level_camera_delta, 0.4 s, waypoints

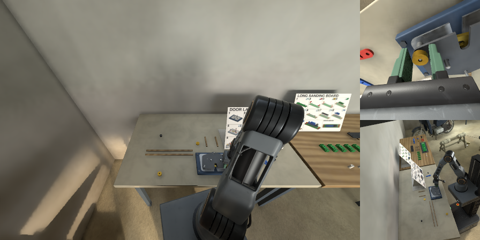R 286 689 345, 0 100 0, -96 0 26, 31. Base. Camera 1615, 0 68 73, 100 0 0

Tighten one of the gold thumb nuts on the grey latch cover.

R501500500500445500500 B500500500
